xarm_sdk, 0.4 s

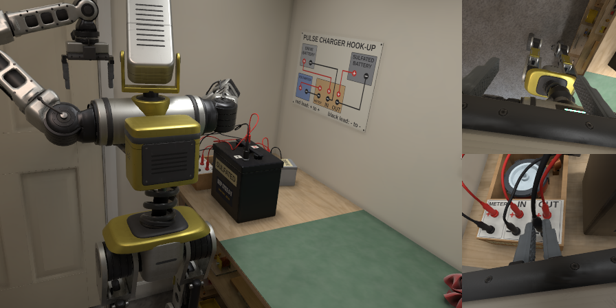R 456 -316 155, 19 -74 -65, -97 -24 0, 12. L 231 131 517, 0 0 -100, 0 -100 0, 110. Base. Camera -958 283 754, 82 -45 -35, -45 -89 7
right.set_servo_cartesian([455.8, -316.3, 154.5, -179.7, -49.8, -76.4])
right.set_gripper_position(89)
left.set_servo_cartesian([230.6, 130.8, 516.8, 180.0, 0.0, 0.0])
left.set_gripper_position(850)
base.move(0.0, 0.0, 0.0)

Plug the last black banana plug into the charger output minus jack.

right.set_servo_cartesian([455.8, -320.6, 141.8, -179.7, -49.8, -76.4])
right.set_gripper_position(2)
base.move(-0.3, 0.0, 0.0)
